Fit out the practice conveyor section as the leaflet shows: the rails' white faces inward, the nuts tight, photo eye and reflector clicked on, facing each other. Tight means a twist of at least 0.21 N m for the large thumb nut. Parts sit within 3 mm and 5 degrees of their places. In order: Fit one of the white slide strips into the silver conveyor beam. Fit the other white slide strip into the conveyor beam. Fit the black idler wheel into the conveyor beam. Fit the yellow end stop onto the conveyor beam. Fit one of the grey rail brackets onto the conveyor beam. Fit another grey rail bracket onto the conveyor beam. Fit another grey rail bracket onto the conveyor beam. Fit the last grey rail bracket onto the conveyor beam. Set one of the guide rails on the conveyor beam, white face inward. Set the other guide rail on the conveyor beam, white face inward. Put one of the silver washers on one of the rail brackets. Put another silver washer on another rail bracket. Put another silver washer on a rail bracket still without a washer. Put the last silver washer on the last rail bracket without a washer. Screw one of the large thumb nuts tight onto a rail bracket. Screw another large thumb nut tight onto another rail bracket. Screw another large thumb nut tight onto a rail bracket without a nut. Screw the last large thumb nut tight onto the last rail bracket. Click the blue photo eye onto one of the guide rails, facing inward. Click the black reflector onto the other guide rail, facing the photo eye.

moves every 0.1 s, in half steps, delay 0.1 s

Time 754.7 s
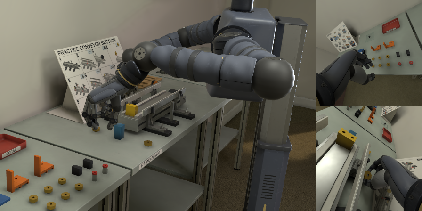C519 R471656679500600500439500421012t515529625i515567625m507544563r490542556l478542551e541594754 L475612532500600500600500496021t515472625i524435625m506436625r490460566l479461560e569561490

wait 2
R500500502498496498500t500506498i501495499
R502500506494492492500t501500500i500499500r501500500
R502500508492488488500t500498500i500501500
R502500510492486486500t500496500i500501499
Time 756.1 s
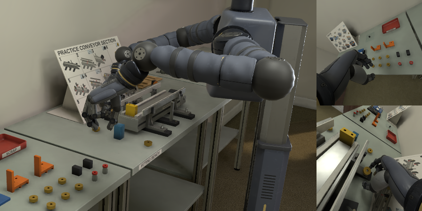C519 R471656684511599494447501415028t515519624i515581625m507543571r490540561l478539555e540593753 L475612532500600500600500496021t515472625i524435625m506436625r490460566l479461560e569561490

R506500512i500494500r500500502l500500502
R506500512i501493500m500500501r500500502
R506502512i501491500r500500502
R508502512i502490500
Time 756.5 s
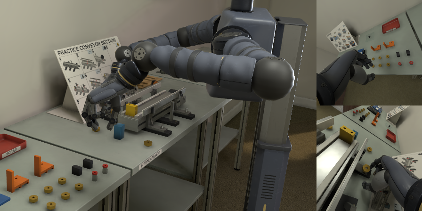C519 R471656686511599494447501415029t515519624i514582625m506544574r490540564l478539560e541593754 L475612532500600500600500496021t515472625i524435625m506436625r490460566l479461560e569561490

R512502510i502489500
R516502506i502489499
R518502502i502490499
R518500500
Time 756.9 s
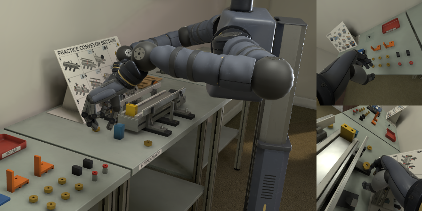C519 R472656689510599494447501415026t515519624i514576626m506544574r490540565l479539560e543592755 L475612532500600500600500496021t515472625i524435625m506436625r490460566l479461560e569561490

R520500498
R518500494i502497500
R514500490i502501501
R512502488i501504501 L502500498
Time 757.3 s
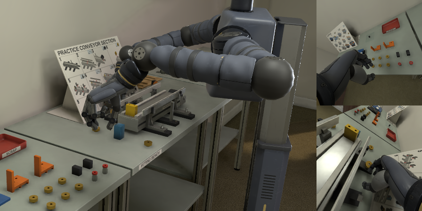C519 R475656690511599494447501415022t515519624i516569624m506544574r490540565l479539560e545592756 L475612532500600500600500496021t515472625i524435625m506436625r490460566l479461560e569561490

R512502488i501507501
R512502488i500509501
R508502486i499511501
R504502484i499512501
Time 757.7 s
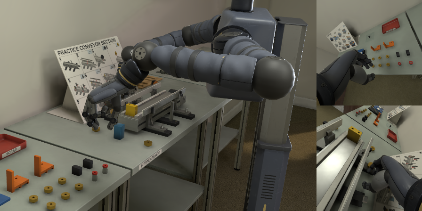C519 R477656688511599494447501415022t515519624i517568625m506544574r490540565l479539560e546592757 L475612532500600500600500496021t515472625i524435625m506436625r490460566l479461560e569561490

R500502482i499514501
R498502480i499515501
R496502480i498517501
R492502484i497519501e488498496 L496502498
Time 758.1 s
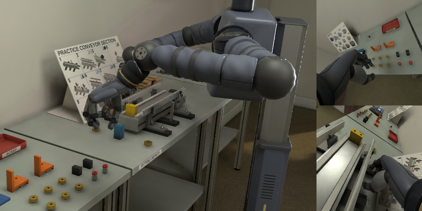C519 R479656686511599494447501415022t515519624i517568625m506544574r490540565l479539560e546592756 L475611532500600500600500496021t515472625i524435625m506436625r490460566l479461560e569561490

R486502486i497520500
R482500490i497516499
R482500494i497510499 L496500502
R486500494i497502500
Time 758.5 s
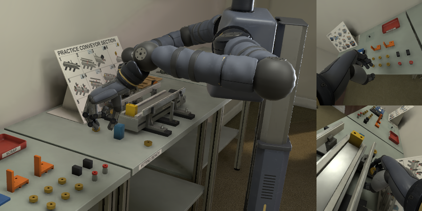C519 R477656683511599494448501415031t515519624i516586625m506544574r490540565l479539560e543592755 L475612531500600500600500496021t515472625i524435625m506436625r490460566l479461560e570561490

R492500496i500492501
R492498498i502486501
R488498500i502487500
R488500502i501489499
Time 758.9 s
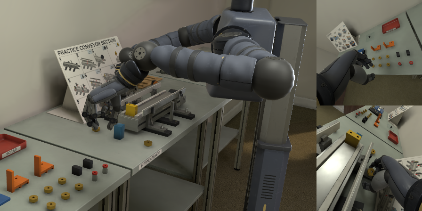C519 R475656682511599494447501415030t515519624i514584626m506544574r490540565l479539560e541593754 L475612532500600500600500496021t515472625i524435625m506436625r490460566l479461560e569562490

R488500504i500490499
R490498510i500491499
R492498514i500491499
R492500516i500490499
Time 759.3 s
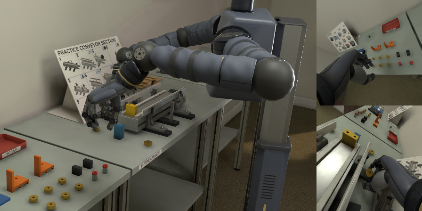C519 R473656682511599494448501415027t515519624i515579626m506544574r490540565l479539560e540593753 L475612532500600500600500496021t515472625i524435625m506436625r490460566l479461560e569562490

R494500516i500488499
R496500516
R500500516i501487498
R506500516i502487498
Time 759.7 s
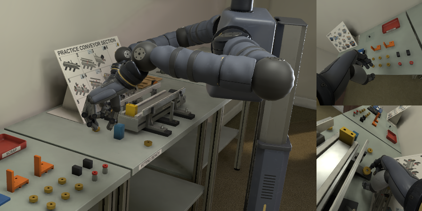C519 R471656684511599494447501415027t515519624i514578626m506544574r490540565l479539560e540593753 L475612532500600500600500496021t515472625i524435625m506436625r490460566l479461560e569562490

R508500516i502487498
R510500514i503487498
R512500512
R516500508
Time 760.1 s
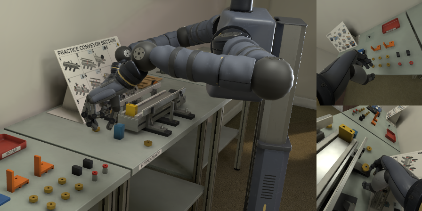C519 R470656687510599494447501415025t515519624i514574625m506543574r490540565l479539560e541593754 L474612532500600500600500496021t515472625i524435625m506436625r490460566l479461560e569562490

R516500504
R514502500i500500501 L502500498
R512502500i500503501
R514502500i500505502
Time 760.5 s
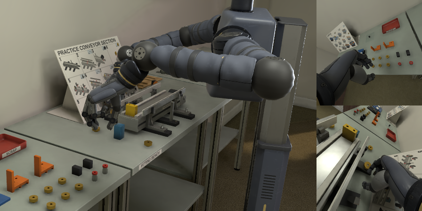C519 R473656689511599494447501415020t515519624i516564623m506544574r490540565l479539560e544592755 L475612532500600500600500496021t515472625i524435625m506436625r490460566l479461560e569561490

R514502498i500506501
R512502494i500507501 L500500500
R512502490i499508501
R512502488i499509501
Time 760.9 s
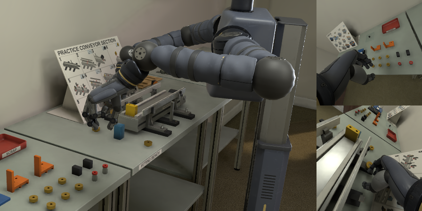C519 R475656689511599494447501415021t515519624i516567625m506544574r490540565l479539560e545592756 L475612532500600500600500496021t515472625i524435625m506436625r490460566l479461560e569561490

R512502488i499511501
R508502486i499512501
R504502484i499513501
R500502482i499514501
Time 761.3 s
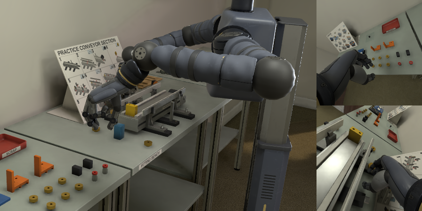C519 R478656688511599494447501415022t515519624i516568625m506544574r490540565l479539560e546592757 L475612532500600500600500496021t515472625i524435625m506436625r490460566l479461560e569561490

R498502482i499516501
R496502482i499517501
R492502484i498518501
R486502488i497519501
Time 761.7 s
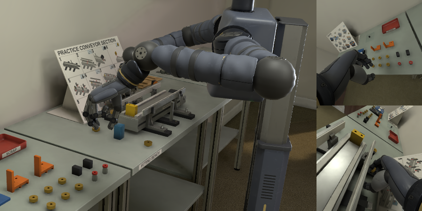C519 R479656685511599494448501415022t515519624i517569625m506544574r490540565l479539560e545592756 L475611532500600500600500496021t515472625i524435625m506436625r490460566l479461560e569561490

R482502492
R482500494
R486500496i498501499 L498500502
R490500498i499494500
